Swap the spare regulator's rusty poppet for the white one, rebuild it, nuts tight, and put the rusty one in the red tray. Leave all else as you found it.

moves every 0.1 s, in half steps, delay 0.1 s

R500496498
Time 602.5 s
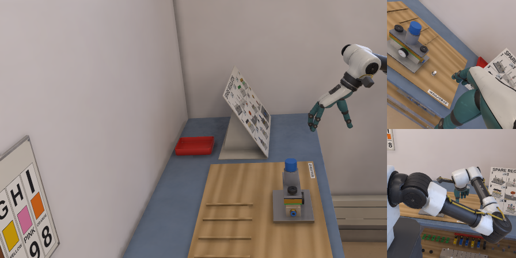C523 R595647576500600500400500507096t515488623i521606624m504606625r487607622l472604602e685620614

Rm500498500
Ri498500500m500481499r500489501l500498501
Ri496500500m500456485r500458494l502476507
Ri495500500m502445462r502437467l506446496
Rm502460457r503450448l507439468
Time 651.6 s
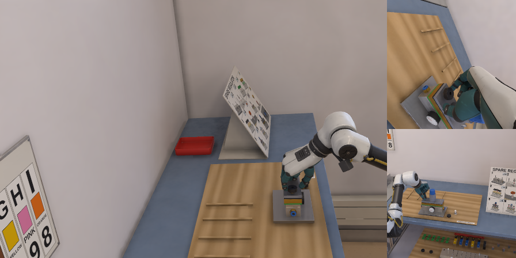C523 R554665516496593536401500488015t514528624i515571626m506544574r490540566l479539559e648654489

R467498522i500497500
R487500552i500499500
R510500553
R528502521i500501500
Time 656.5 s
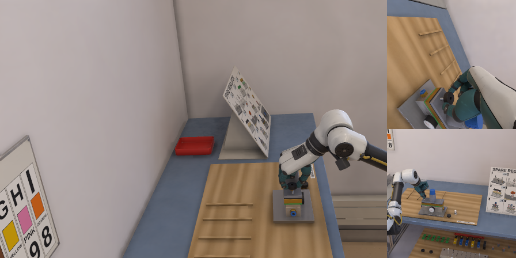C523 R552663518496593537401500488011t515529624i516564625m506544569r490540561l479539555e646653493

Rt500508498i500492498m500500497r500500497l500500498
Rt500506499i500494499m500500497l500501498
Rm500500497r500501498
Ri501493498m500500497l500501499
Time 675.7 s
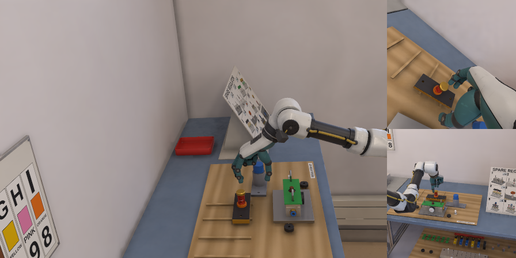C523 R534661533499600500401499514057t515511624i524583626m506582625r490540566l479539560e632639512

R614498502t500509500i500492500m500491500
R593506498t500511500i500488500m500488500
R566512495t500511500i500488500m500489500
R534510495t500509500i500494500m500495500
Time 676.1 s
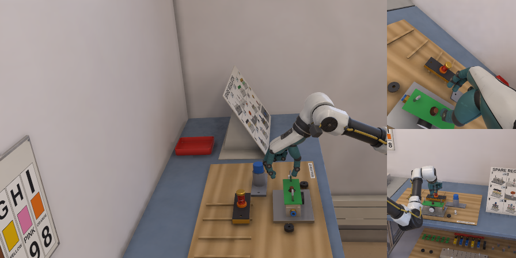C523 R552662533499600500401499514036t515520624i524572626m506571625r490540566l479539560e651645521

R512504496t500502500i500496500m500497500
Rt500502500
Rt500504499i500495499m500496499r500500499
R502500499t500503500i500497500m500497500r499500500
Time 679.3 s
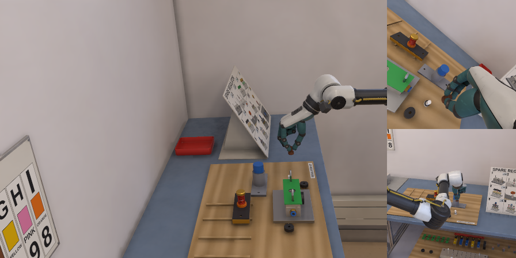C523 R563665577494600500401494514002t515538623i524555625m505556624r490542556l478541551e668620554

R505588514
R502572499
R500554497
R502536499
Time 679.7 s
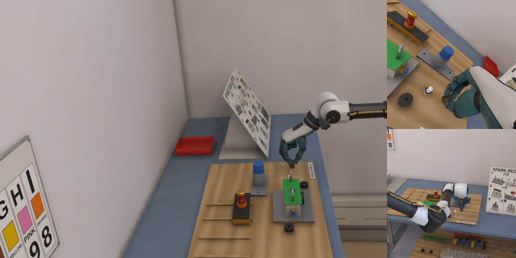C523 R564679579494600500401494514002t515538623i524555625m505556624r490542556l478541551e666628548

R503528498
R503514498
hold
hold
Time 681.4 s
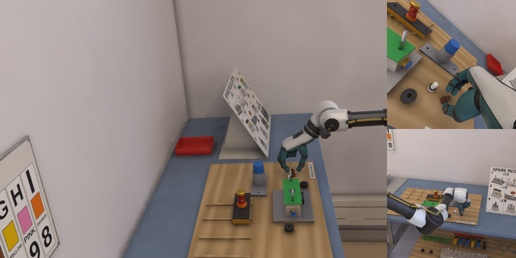C523 R564681579493600501401493514024t515528624i524566625m507566625r490540564l479539557e666628548

R483466450l500500502
R482480449
R485492464
R493498480
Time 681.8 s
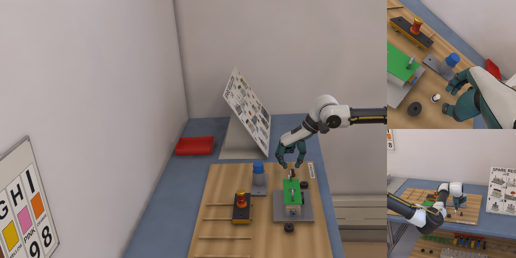C523 R560676570493600501401493514024t515528625i524566625m507566626r490540566l478539559e665631545

hold
hold
hold
R503512500t500503499m500498499
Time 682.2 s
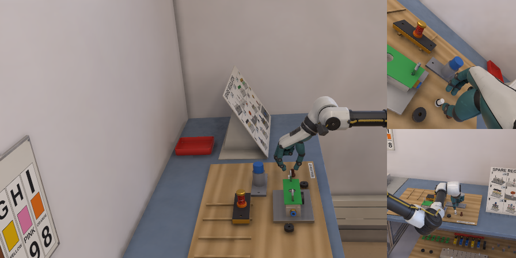C523 R560676569493600500401493514024t515528625i524566625m507566626r490540566l478539559e664632544

R504528499t501508498i500498499m500496498r500500499l501500499
R503536498t500503499i499500500m500499499r500500501l501500500
R502532499t500505499i500498500m500498500r500500498l500500499
R500520500t499500501i500498501m500497501r500500501l500500501
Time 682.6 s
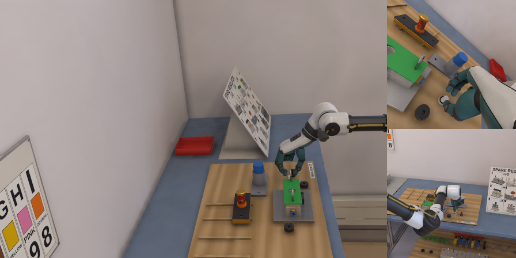C523 R560683569494600500401494514017t515533623i523565625m507564624r490540566l479539559e663634542

R500508497i501497500
R500500497t500501501i500496500m500496500r500500501
Rt500503500i500495500m500495500
Rt500504500
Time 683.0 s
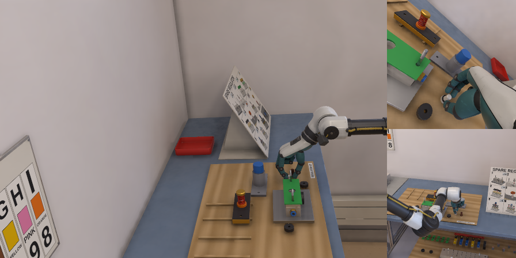C523 R560685570493600501401493514010t515534624i524560625m507559625r490540566l479539560e663635541

Rt500504500i500496500
Rt500502499i500499499
Rt501507498i499497499m499497499r500500498l500500498
R500492497t501511496i499495498m499495497r500500497l501500497
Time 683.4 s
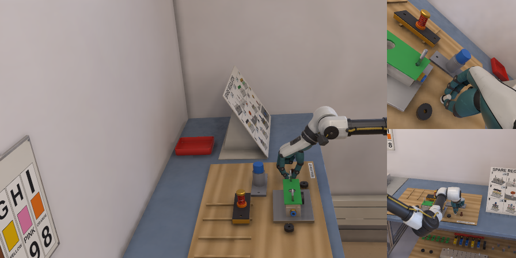C523 R560685569493600500401493514006t515537624i524558625m506556625r490540566l479539559e663635541

R500466497r500500497
R499432496t501510497i499493498m500496498r500500497l501501497
R500404493i498492498r500500497
R500392487t501509497r500500497l500500498
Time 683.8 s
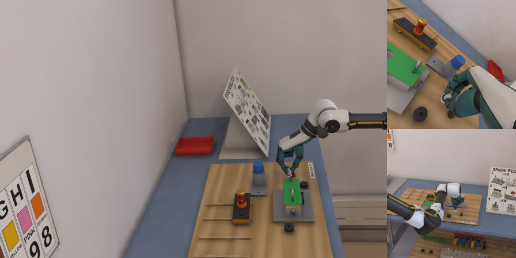C523 R559674569493600501401493514002t515539623i524559625m506554624r490540562l479540555e664631545

R497396462t501510496i498491497r500500497l500500498
R494414432l500500498
R489444408t502511496m500497499r500501497l500501498
R485468394l500501498
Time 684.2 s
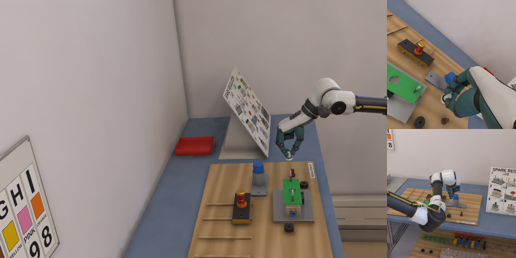C523 R558657558493600501401493514002t515539623i524558626m506553624r490540559l479540553e663628547

R486488388
R489498391500498500500r499501499l500501499
R493520410
R495542434
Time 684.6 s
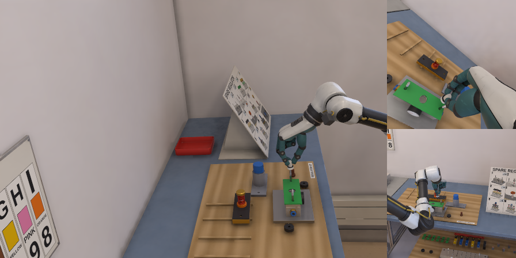C523 R555657537493600501401493513002t515539623i524558626m506553624r490541557l478541551e656642530

R498556464i498491497m500498500r500501499
R499554486
R502534499
hold
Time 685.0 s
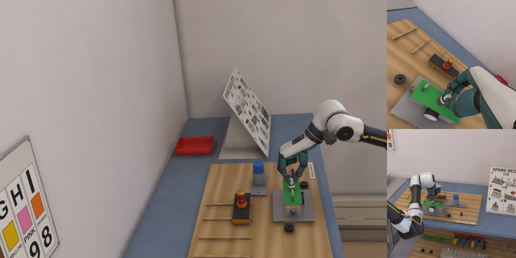C523 R555668532493600500401493513002t515539623i524558626m506553624r490542556l478541551e657647522

hold
hold
Ri498490496r500501499
hold
R502500499
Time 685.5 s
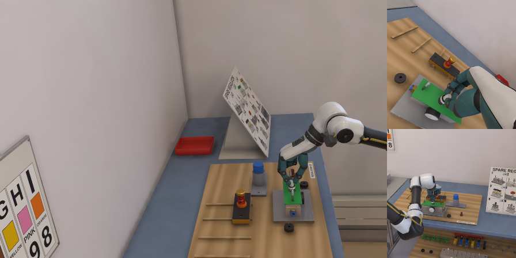C523 R555668532493600501401493513002t515539623i524558625m506553624r490543556l478541551e657647522

R500506500
R500510500
R502508499
R503508498
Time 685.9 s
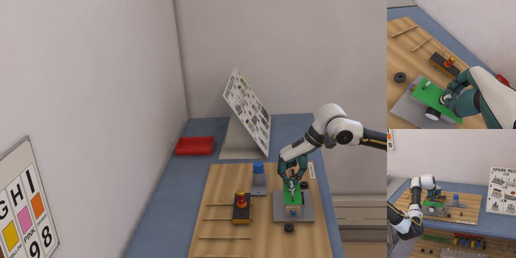C523 R554670532493600500401493513002t515539623i524558625m506553624r490543556l478541551e658648522

R502510499
R502510499
R502510499
R500508497
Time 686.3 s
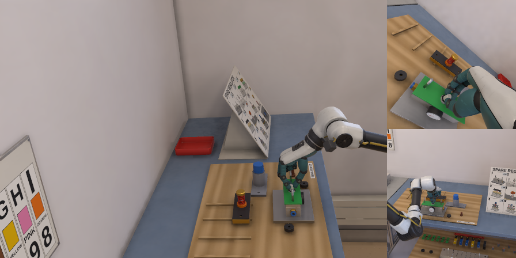C523 R555672533493600500401493513002t515539623i524558625m506553624r490543556l478541551e658648521

R500508497
hold
hold
hold
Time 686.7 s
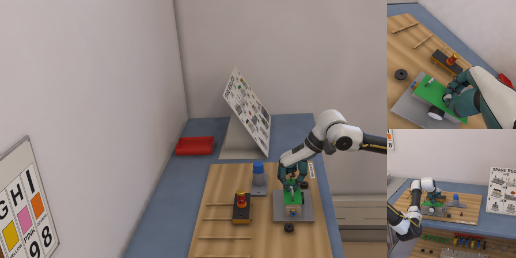C523 R554673532493600501401493513002t515539623i524558625m506553624r490543556l478541551e658648521

hold
Rt501506498i499495498m500499499
Rt500501500i500500501m500499500
Rt500498500i500502500m500502500
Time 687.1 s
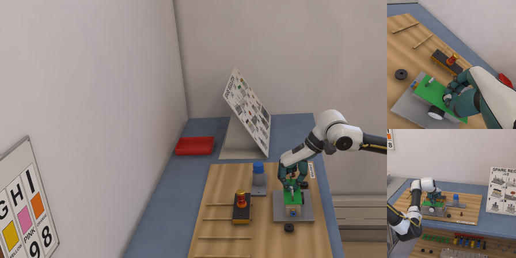C523 R554673532493600501401493513003t515538623i524558626m506553624r490543556l478541551e658648521

Rt500496500i500504500m500505500
Rt500489500i500510499m500514500r500499502l500499502
Rt500486501i500511499m500516501r500497503l500499504
Rt500485501i500506500m500511501r500498506l500499503
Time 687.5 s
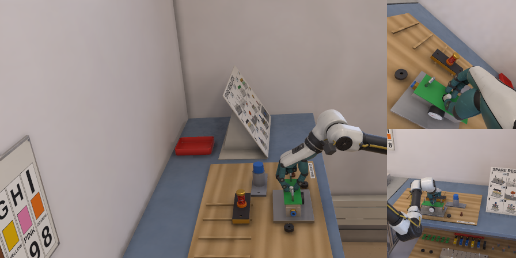C523 R554673532493600501401493513020t515532623i524568625m506565624r490541558l478541553e658648521

Rt500487501i500501500m500503501r500499504l501499505
Rt500489501i500498500l501499504
Rr500500502l501499504
Rt500500501i500499500r500500502l500500502
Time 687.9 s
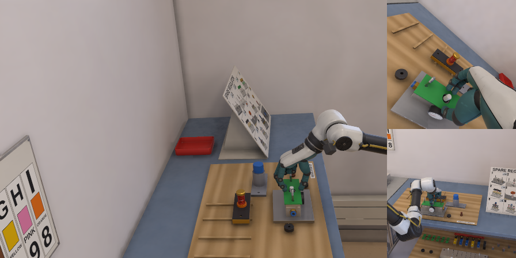C523 R554674532493600500401493513035t515519624i524568625m506568625r490540562l479539558e658648521

Rt500501500i500501500r500500504
Rt501509499i500498500m500497499r500500502
R500484497t501507499
R500460497t500504500i499500500m501500500
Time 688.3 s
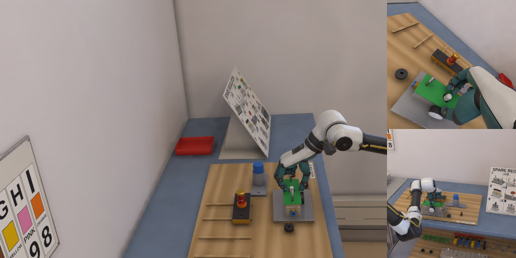C523 R555673532493600500401493513027t516524624i524567625m506566625r490540565l478539559e658648521

R486442498t500494500i500508500m500509500r500500501
R463438498499500498500t499492501i500510501m500511501
R436454498t500490500i500511500m500511500
R416478498499500496500
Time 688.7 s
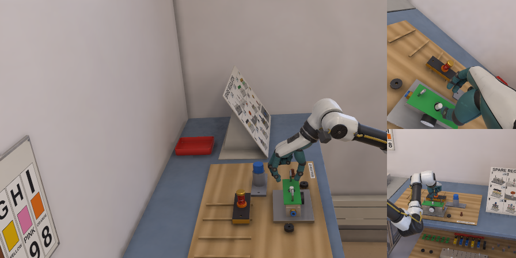C523 R548663533494600500401494513044t515518624i524577626m506577625r490540566l478539559e648645519

R406498498501500494500t500493500i500507500m500507500
R402502499501502494500t500495500
R403504498t500493500i500506500m500506500
R409502496500500497500m500504500
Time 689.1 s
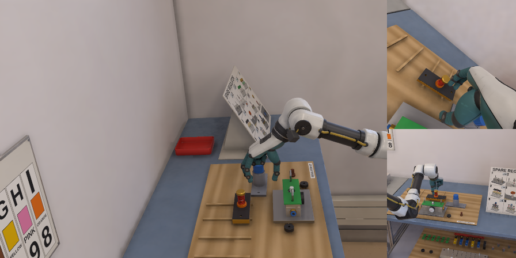C523 R528663533498600499401498514059t515510624i523584626m506584625r490540566l478539559e627636509

R424508495500500497500t500496500i500503500m500504500
R448516497
R473526498m500501500
R492518499
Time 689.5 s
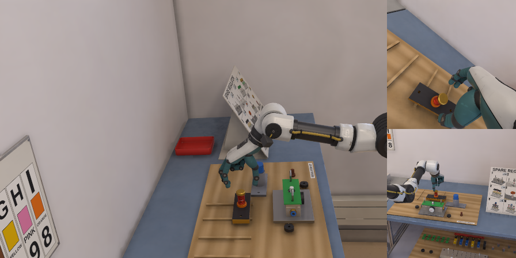C523 R516667532500600499401500514066t515506624i523587626m506587625r490540566l478539559e615624504

R500504500
hold
hold
hold
R504520499502500499500t500503500i500498500m500498500
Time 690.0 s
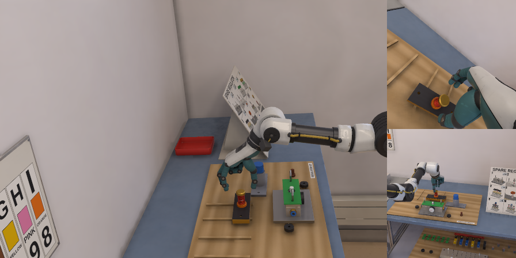C523 R515668532500600499401500514066t515506624i523587626m506587625r490540566l478539559e615624504

R506544501t500506500
R507564500t501515499i500493500m500493499r500500498l501500498
R506562501t500506500i500498500m500497500r500500499l501500500
R504556499t500496500m500500501r500500501
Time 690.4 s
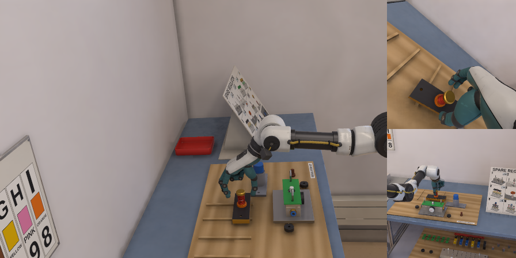C523 R516678533501600500401501514052t516516624i523582626m506583625r490540565l479539558e614624503

R503542498t499502501i500495500m500495501r500500501
R503524498t500503500i500489500m500489500
R503510498i500494500m500494500
Rt500501500i500500499m500499500
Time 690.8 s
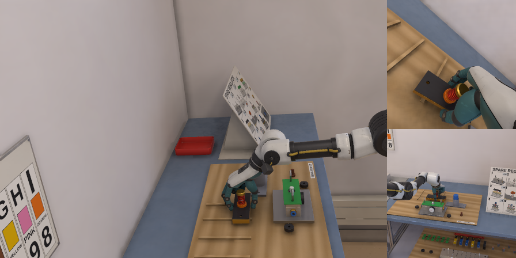C523 R516687533500600500401500514047t515515625i524577626m506577626r490540566l479539559e613622502

Rt501513498i500496499m500496498r500500499l500500499
Rt502525495i499489498m500489497r500500497l500500497
Rt502532491i499484497m499484495
Rr500500497
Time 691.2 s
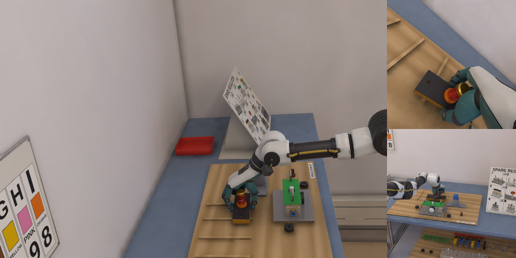C523 R516687533500600500401500514045t515518624i524577625m507578625r490540564l479539557e613622502

Rt502531491i498483497m499484495r500500497l501501498
Rl501501498
Rr500500497l500501498
hold
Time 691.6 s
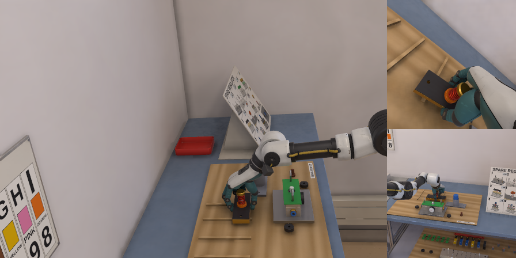C523 R516687533500600500401500514044t515518624i523577625m506577625r490540560l479541554e613622502

R504494499t503531491r500501497l500500498
hold
Rl500501498
Rr499501498
hold
R504478499
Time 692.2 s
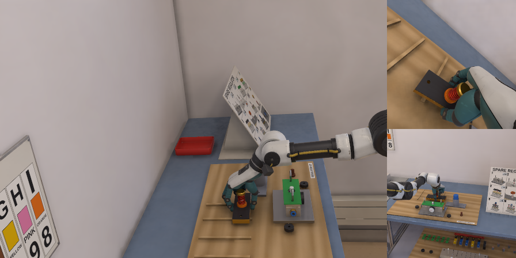C523 R516687533500600500401500514044t515518624i523577625m506577625r490541557l478542552e613623502

R504452499r500502499l500500499
R502422499
R503400498
R516398498
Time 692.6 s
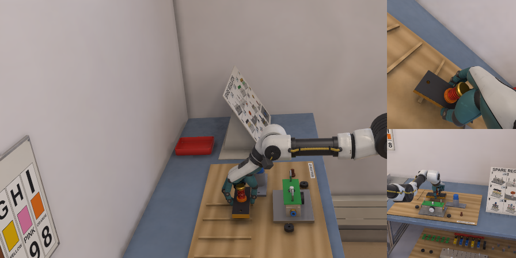C523 R516678533500600500401500514044t515518624i523577625m506577625r490543556l478542551e616626504

R533406500
R557428500
R576454498500498500500
R589476498
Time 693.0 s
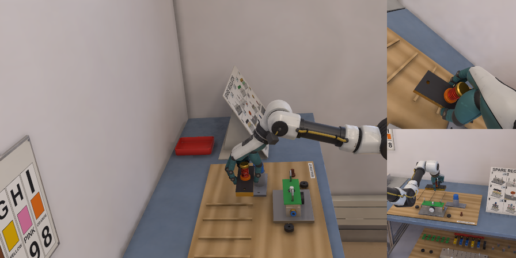C523 R524661533500600500401500514044t515518624i523577625m506577625r490543556l478542551e624634509

R594488499
R596492501
R596496501499498498500
R586500501
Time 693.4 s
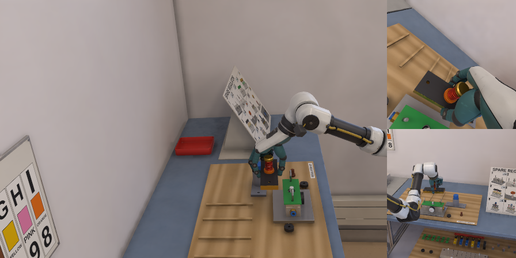C523 R543660533499600500401499513044t515518624i523577625m506577625r490543556l478542551e642643518

R567508502
R543508500
R520504500
hold
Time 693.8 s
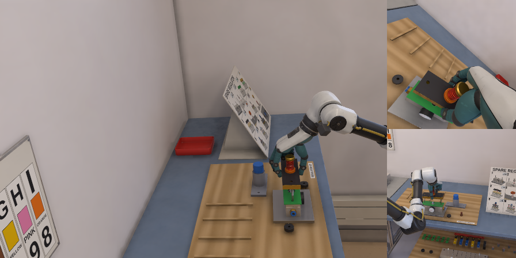C523 R555662534500600500401500512044t515518624i523577625m506577625r490543556l478542551e652644524

hold
hold
hold
hold
